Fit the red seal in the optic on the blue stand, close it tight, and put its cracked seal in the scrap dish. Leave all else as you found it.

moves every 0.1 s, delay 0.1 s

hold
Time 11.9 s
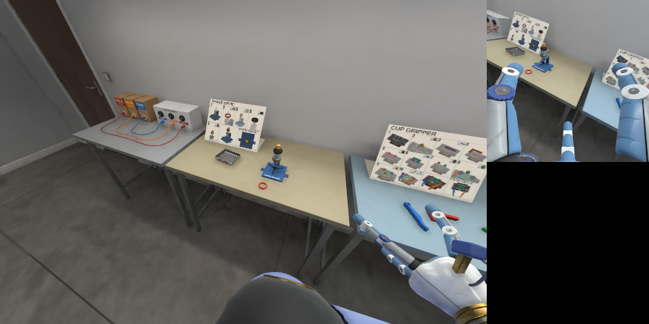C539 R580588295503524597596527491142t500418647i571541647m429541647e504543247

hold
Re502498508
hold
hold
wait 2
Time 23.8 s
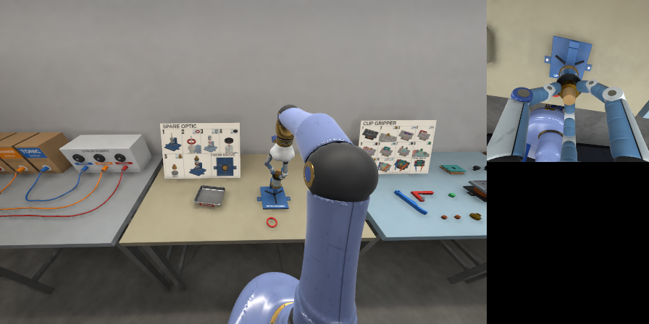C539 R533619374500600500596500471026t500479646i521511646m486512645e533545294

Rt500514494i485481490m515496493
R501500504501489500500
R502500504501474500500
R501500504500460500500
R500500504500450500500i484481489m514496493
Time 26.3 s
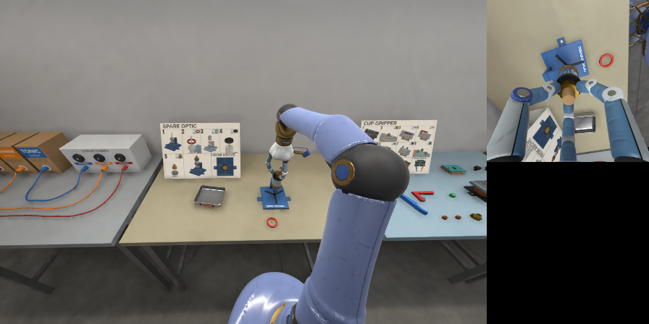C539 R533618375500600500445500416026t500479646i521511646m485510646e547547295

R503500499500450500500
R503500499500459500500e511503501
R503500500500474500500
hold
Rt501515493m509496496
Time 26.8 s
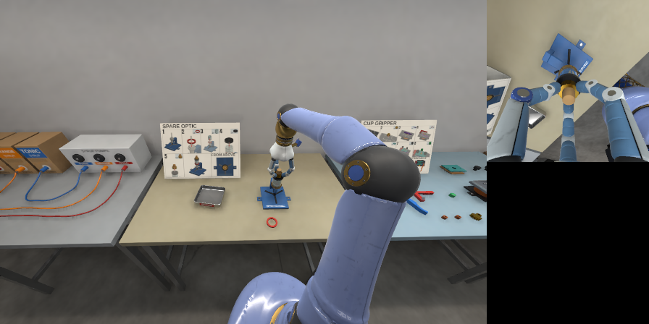C539 R533618374499600500514500401026t500479646i520511646m485510646e551548295

hold
Rt501514494i483487490m508496496
Rt500506497i493492496m504498498
Rt500499500i500499500m500501500
R503500501500503499500i502500500m500501500
R503501501500505499500t500498500i502500500m499501500
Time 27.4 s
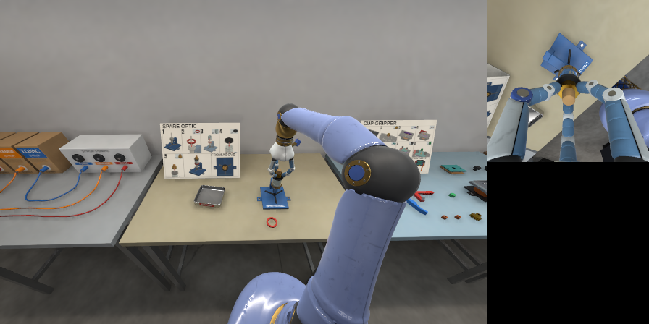C539 R533618374499600500514500401028t500478646i520512646m483510646e551548296

R501501500500514500500t500498500i503501500
R501500499500528500500t500496500i504502500m499501499
R500500500500542500500t500495500i504502500m493503499
R499500500500553500500i502501500m492503499
R500500500500559500500i501501500m494502500
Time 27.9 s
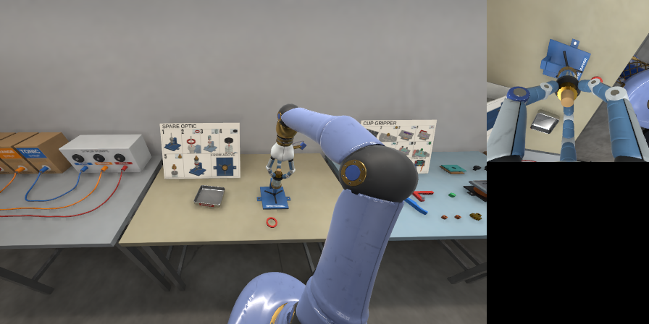C539 R533619374499600500465500406038t500473646i525514646m478513646e548547295

R500499499500560500500t500499500m498501501
R500500500500560500500
R500500500500560500500
R500500500500560500500
R500500500499560500500
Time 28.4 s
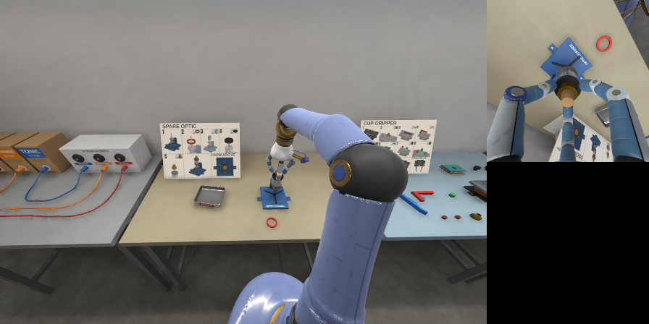C539 R533618374500600501401500489043t500471646i525515646m474515647e543546294

R500500501499560500500
R500500501500560500500
R500500500500559500500
R500500500500560500500
R501500500500560500500
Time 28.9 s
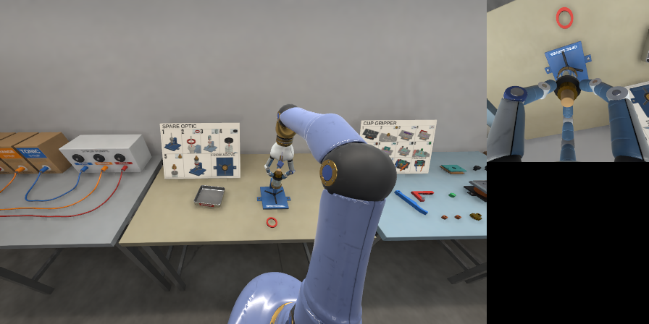C539 R533619374500600500445500584043t500471646i525515646m474515647e539546294

R500499500500560500500
R500499500500560500500e498499500
R500499500500560500500
R501500500500560500500
R500500499500560500500
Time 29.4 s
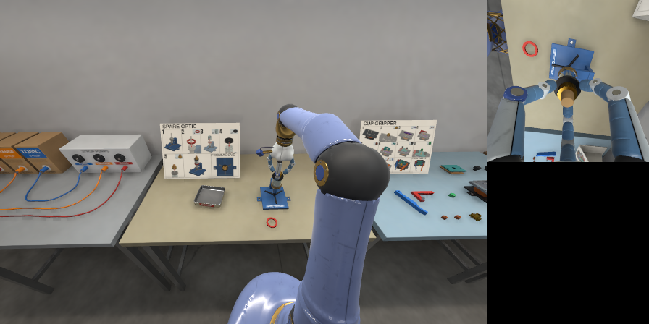C539 R533619375500600499551500586043t500471646i525515646m474515647e537546294

R500500500500560500500
R500500500500560500500
R500500500500560500500
R500500500500560500500
R500500499500559499500
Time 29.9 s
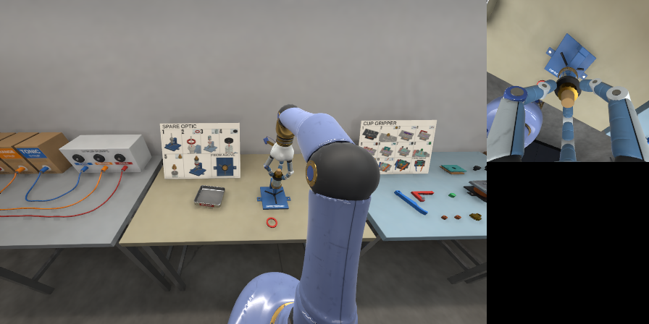C539 R533619375499600499600501493043t500471646i525515646m474515647e533545294

R500500499500560499500
R500499500500560500500
R500499500500560500500
R500500500500552500500
R500500500500542500500
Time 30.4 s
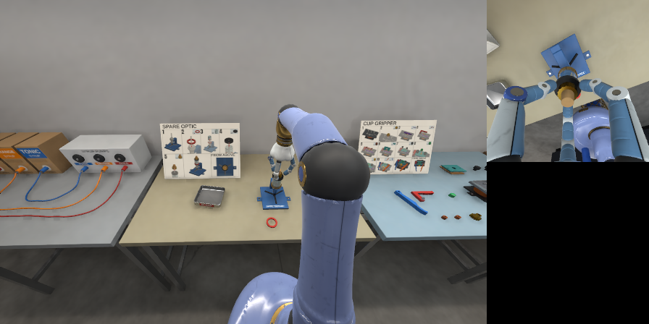C539 R533619374499600500540500408043t500471646i525515646m474515647e530545294

R501500500500526500500
hold
hold
Ri499500500m501499500
Rt500504500i496498500m505497500
hold
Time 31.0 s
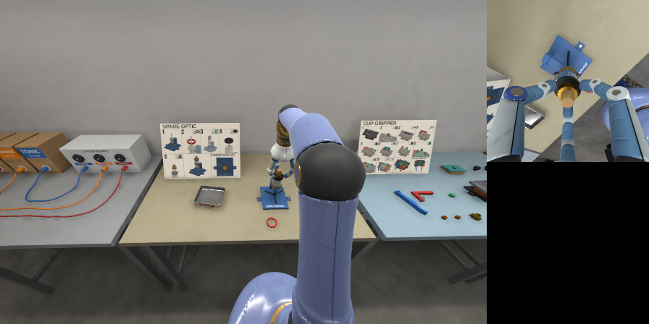C539 R533619374499600500510500401042t500471646i525515646m475515647e529546294

Rt500504500i496498500m505497500
Rt500504500i496498500m505497500
Rt500504500i496498500m505497500
Rt500504500i496497500m501500499
Rt500499500i496497500m500500499
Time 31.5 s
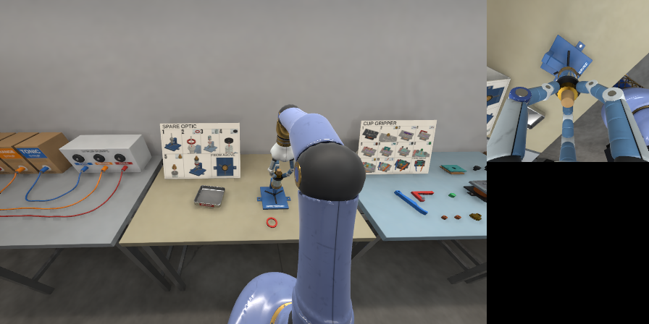C539 R533619374499600500510500401029t500477647i519511647m481511647e529546294

Rt500504498i495497497m508495496
Rt500511495i487493493m517490492
Rt500514494i485491491m519489490
R500499501500489500500m518490491
R500499500500474500500t500512495
R500499500500458500500t500512495i485491492
R500499500500447500500t500514494i482490490m520488489
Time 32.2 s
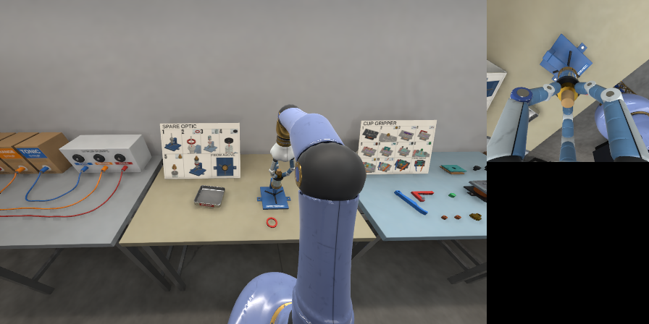C539 R533619374499600500535500406026t500479646i518510646m482511646e530546294

R499498500501441500500t500516493i480489489m522487488
R499498500501440500500t500517492i479488488m524486487
R500499500500440500500i479487487
R500499500500440500500m523486486
R500499500500439500500
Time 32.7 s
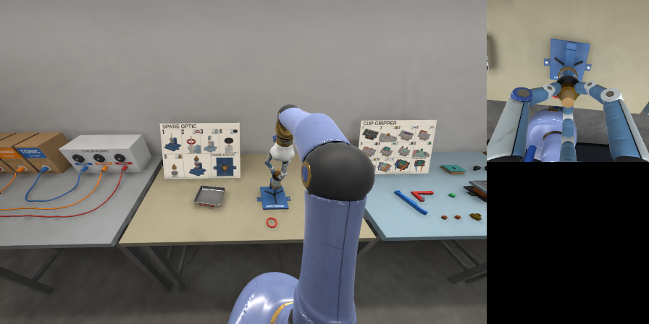C539 R533619375500600499599500487025t500479646i518510646m482511647e533545294

R500499500500439500500
R501499500500440500500
R501499500500440500500
R500499500500440500500
R500499500500440500500e510501500
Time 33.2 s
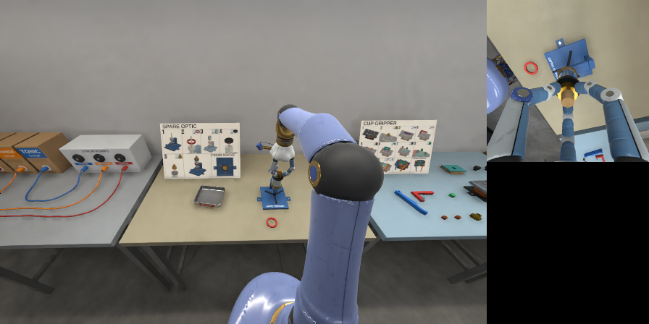C539 R533619375501600500556500583025t500479646i518510646m482510646e536545294

R500499500500440500500
R501499500499439500500
R501499500499440500500
R500499500500440501500
R500499500500440501500
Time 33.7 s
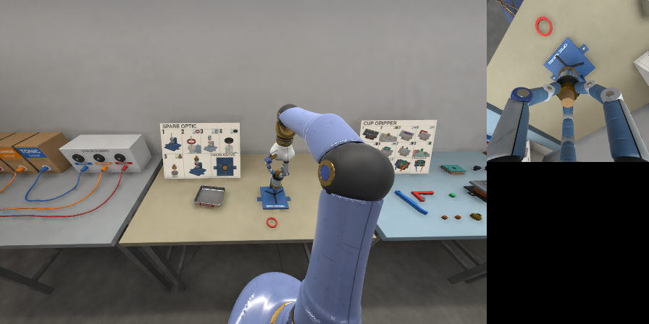C539 R533619374501600500451500587025t500479646i518510646m483510646e541546294

R500499500500440500500
R500500500500440500500i478489487
R500500500500439500500
R500499500500439500500
R500500500500440500500
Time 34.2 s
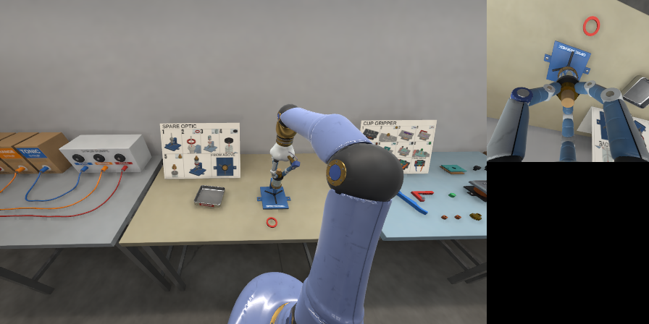C539 R533619374500600500400500494025t500479646i518510646m482510646e544546294

R500500500500440500500
R500499500500440500500
R500499500500439500500
R500499500500440500500
R500499500500447500500
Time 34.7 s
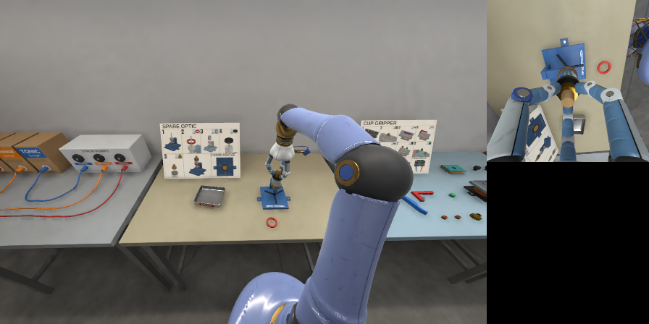C539 R533618374500600500461500408025t500479646i518511646m482510646e548547295

R500499500500458500500
R499499500500474500500
hold
Rt500515493i481489489m520487489
Rt500517492i478488487m522486487
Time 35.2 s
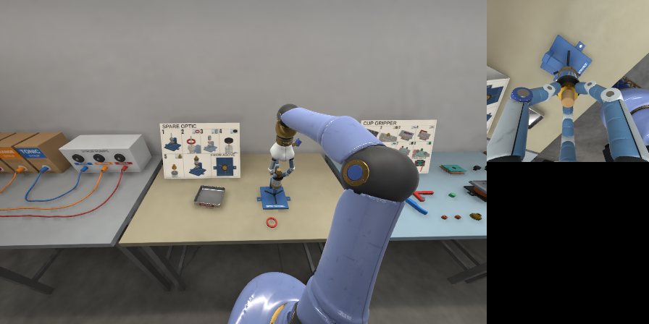C539 R533618374500600500512500401025t500479646i518511646m482510647e550548295

Rt500515493i480489489m520487489
R500499500t500507497i491495496m510494496
Rt500499500i500500501m501500500
R500500500500502500500t500499500i501501500m499500500
R500500500500504500500t500498500i501501500m499501500
R500500500500514500500t500498500i501501499m498501499
R500500500500528500500t500496499i503502499m497501499
R500501500500542500500t500495500i505503500m494503499
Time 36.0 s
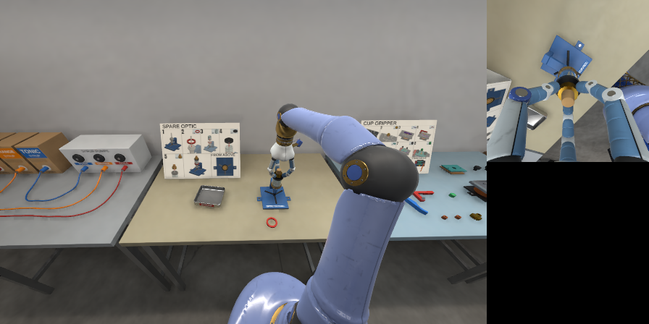C539 R533618374500600500497500400031t500476646i520512646m480512647e549548295

R500501500500553500500
R500500500500558500500
R499499500500560500500
R500499500500560499500
R500499500500560499500
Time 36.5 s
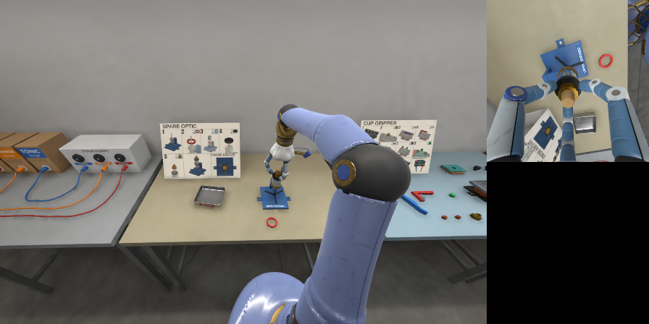C539 R533619374500600500414500449042t500472646i525515646m475515646e544546294

R500500499500560500500
R500500499500560500500t500499500
R500500500500559500500
R500500500500559500500e497499500
R501500499500560500500
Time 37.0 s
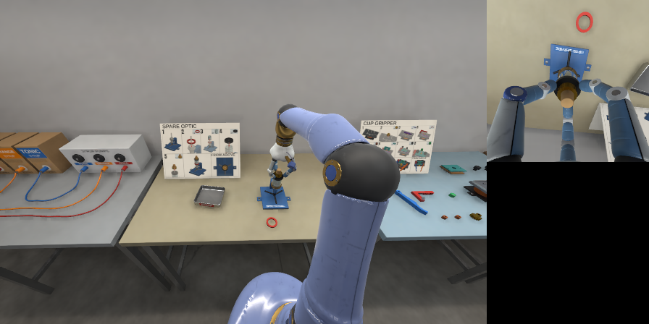C539 R533619374501600500415500553042t500471646i525515646m474515646e541546294

R501500500500560500500
R500499500500560500500
R500499500500560500500
R500499500500559500500
R500500501500559500500
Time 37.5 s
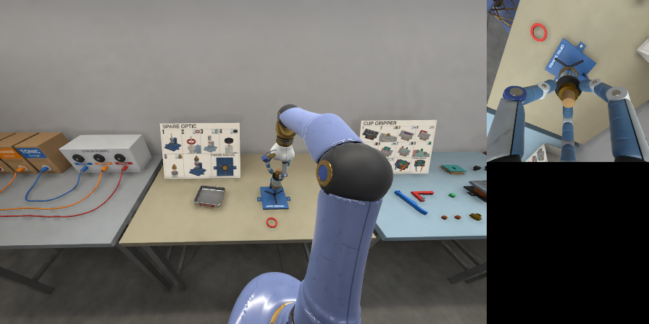C539 R533619374500600499509500600042t500471646i525515646m474515646e538545294

R500500501501560500500
R500499500501560500500
R500499499500560500500
R500500500500560500500
R500500501500560500500
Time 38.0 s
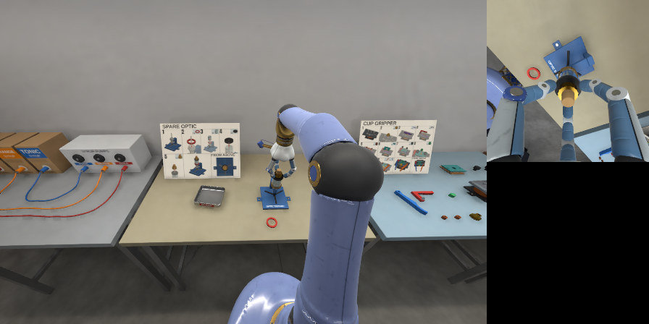C539 R533619374500600499593500536042t500471646i525515646m474515646e534545294

R500500500500559500500
R501500500500560500500
R500499500500560500500
R499499500500559500500
R500499500500559499500
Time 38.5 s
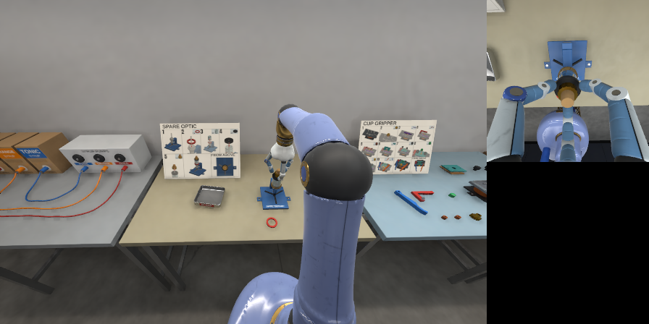C539 R533618375499600500575500433042t500471646i525515646m474515646e531545294

R500500500500552500500
R500500500500542500500
R500500500500526500500
hold
hold
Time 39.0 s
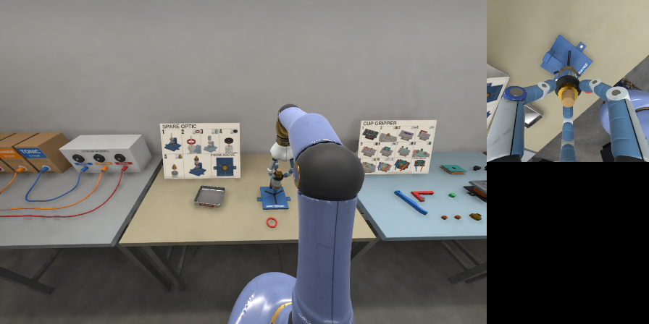C539 R533618375499600500510500401042t500471646i525515646m474515646e529546294

Ri499499500
R500500500500500500500t500504500i496497500m503498500
hold
Ri496498500m503498500
Rt500504500i496498500m503498500
Ri496498500m503498500
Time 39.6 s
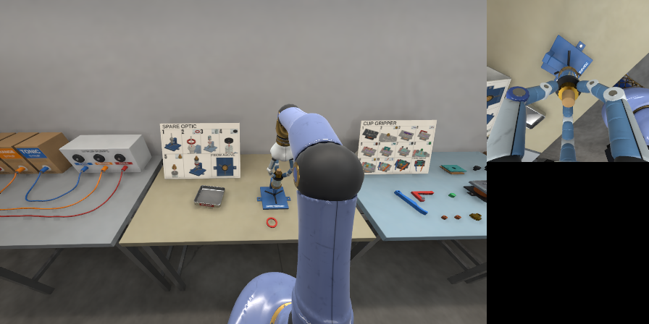C539 R533619375499600500510500401034t500475646i521512647m477513646e529546294

Rt500504501i496497500m503498501
Rt500504501i500500499m503498501
Rt500504500i501500499m504498500
R500500500500489500500t500502499i498499499m502499499
R500500499500473500500t500508496i487493495m510494495
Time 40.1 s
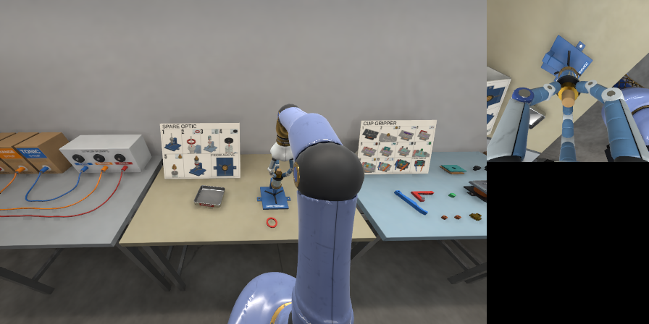C539 R533618375499600500512500401029t500479647i520512647m481511647e529546294

R500500499500458500500t500513494i481489491m516491491
R500500500500447500500t500515493i480488490m519490490
R500500500500442500500t500517492i479487488m520490489
R501500500500440500500t500518491i478486487m523489487
R501499500500440500500t500518491
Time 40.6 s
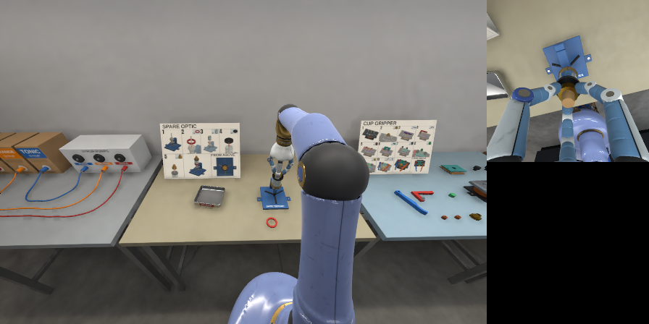C539 R533619375500600500584500445025t500480646i518511646m481510646e532545294

R500499500500440500500e510500499
R500499500500439500500i478486487
R500500500500440500500
R500500500500440500500
R500500500500440501500
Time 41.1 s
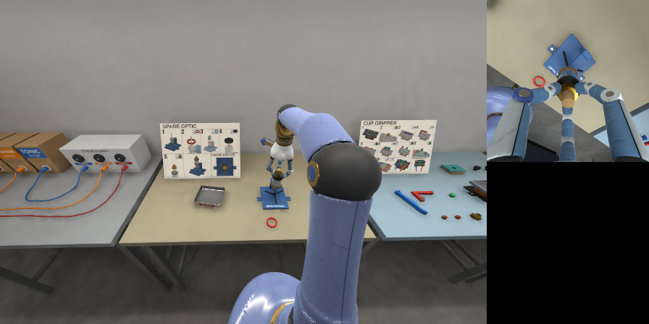C539 R533619375501600500586500551025t500480646i518511646m481510646e536545294

R500500500500440501500
R500500500500439500500
R500500500500439500500
R500499500500440500500
R500499500500440500500
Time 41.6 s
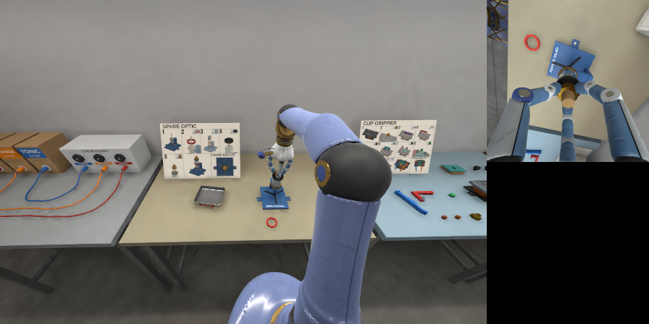C539 R533619374500600500493500600025t500480646i518511646m482510646e539545294

R500499500500440500500
R500499500500440500500
R500499500500440499500
R499499500500440499500
R499499500500440500500
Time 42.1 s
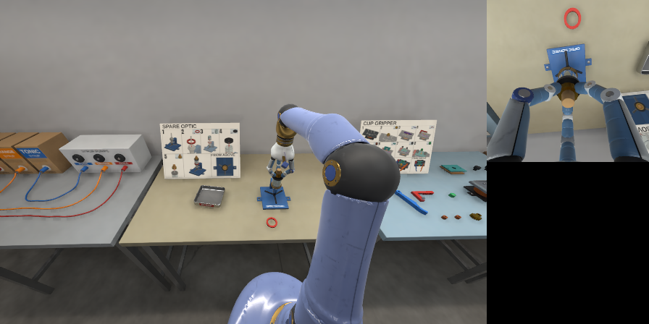C539 R533618374501600500408500539025t500480646i518511646m482510646e542546294

R499499500500439500500
R500499500500439500500
R500499500500440500500e511502502
R499499500500440500500
R499499500500440500500
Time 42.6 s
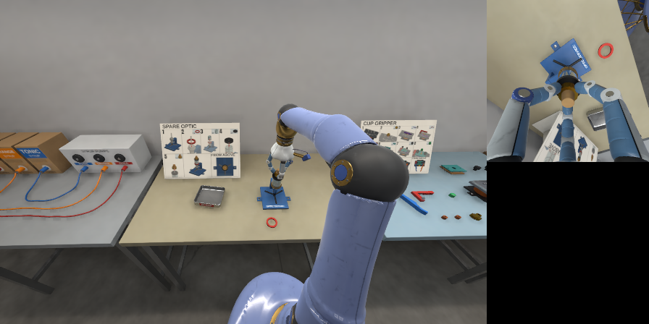C539 R533618374500600500424500434025t500480646i518510646m482510646e547547295

R500500500500440500500
R500500500500447500500
R499500500500458500500
R499500500500475500500
R500500500500490500500
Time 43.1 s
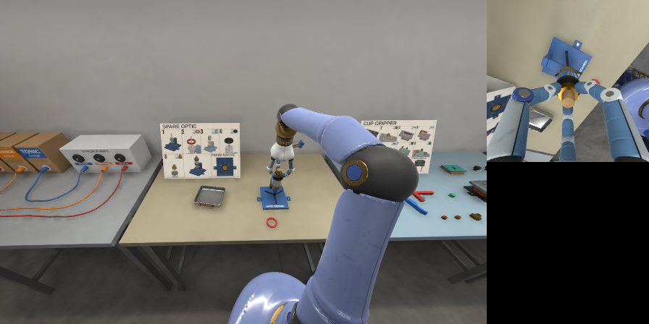C539 R533618375500600500507500400025t500480646i518510646m482510646e550548296

Rt500515493i482487490m518491490
Rt500513495i484489492m516493493
Rt500512495i486490493m514493493
Rt500505498i493495497m507497497
R500499499t500500499i499500500m500499500
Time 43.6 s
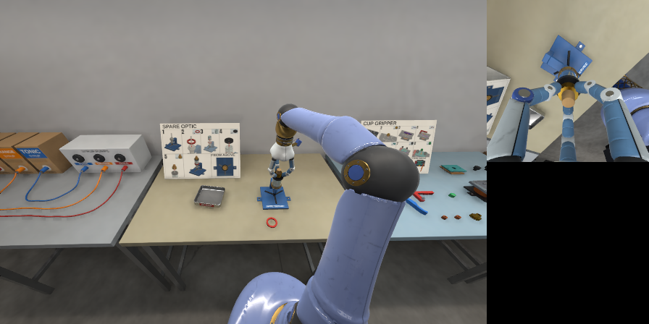C539 R533618375500600500511500401026t500480646i519510647m482511646e551548296

R500499499500502500500t500499500i500501500m499500500
R500500500500504500500t500499500i501501500m499501500
R500500501500514500500t500499500i501501500m498501500
R500500500500528500500t500497499i503502499m497502499
R500499500500542500500t500494500i505504499m495503500
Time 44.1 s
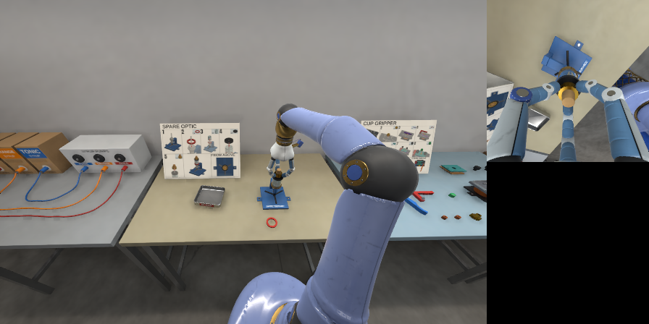C539 R533618374500600500489500401032t500477646i521512647m479512646e549548295

R500500500500552500500i504503500
R501500500500558500500
R501499500500560500500
R500499500500560500500t500499500m499500500
R500500500500560500500
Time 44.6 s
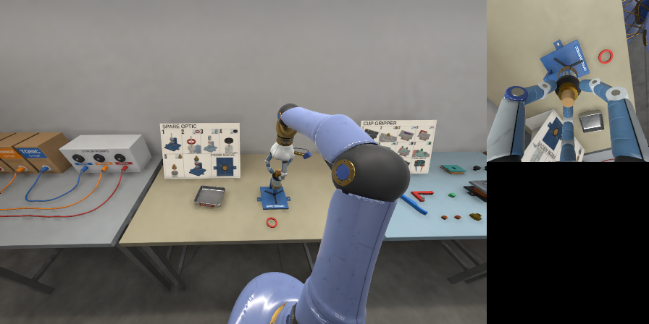C539 R533618374500600500409500459041t500471647i525514647m475515646e545546295

R500500499500559500500
R500499499500559500500
R499500500500560500500
R499500500500560500500
R499500500500559500500
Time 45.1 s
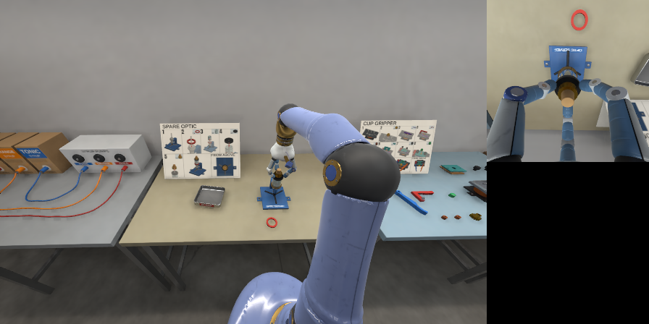C539 R533618374500600500422500563042t500471647i525514647m475514646e540546294

R500500499500559500500
R501500500500560500500
R500500500500560500500
R500500500500560500500
R500500500500559500500
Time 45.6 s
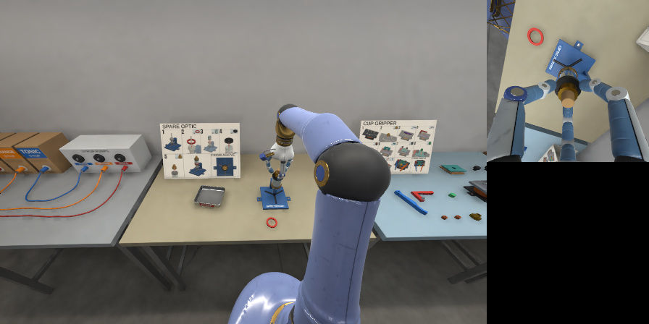C539 R533618374501600500521500598042t500471647i525514647m475514646e537545293

R500500500500559500500
R500500501500560500500
R500500501500560500500
R501500500500559500500
R501499500500559500500e498500499
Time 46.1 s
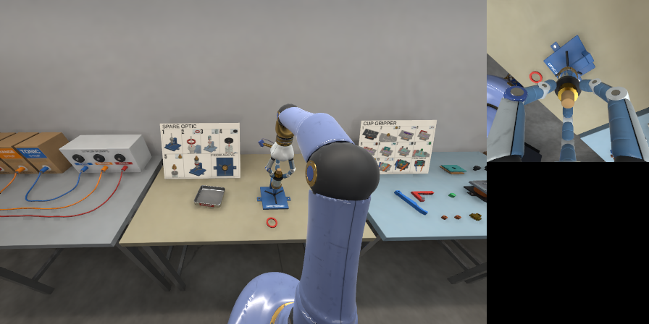C539 R533619375500600499596500526042t500471647i525514647m475514646e534545294

R501499500501560500500
R501500500500560500500
R500500500500560500500
R500500500500560500500
R500500499500559499500
